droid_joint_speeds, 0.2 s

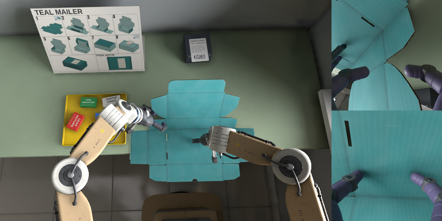R joints 99 -2 -120 73 -61 8 77, 462 -88 838, 14 0 -99, 0 100 0, 73, tips 0 -44 146, 0 45 146. L joints 98 19 -114 61 -41 31 7, 546 107 912, 12 -54 -83, 78 57 -25, 48, tips 0 32 130, 0 -32 130. Torso joints 479. Base. Camera 264 91 1930, 30 -1 -96, -4 -100 0

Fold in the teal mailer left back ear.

[-0.01, -0.04, -0.01, -0.22, -0.03, 0.24, -0.15, 0.39, 0.000, 0.000, 0.000, 0.000, -0.003, 0.007, -0.07, 0.15, -0.02, 0.36, -0.09, -0.58, 0.20, 0.68, 0.000, -0.015, 0.001, 0.000, 0.025, -0.010, 0.000, 0.000, 0.000, 0.00]
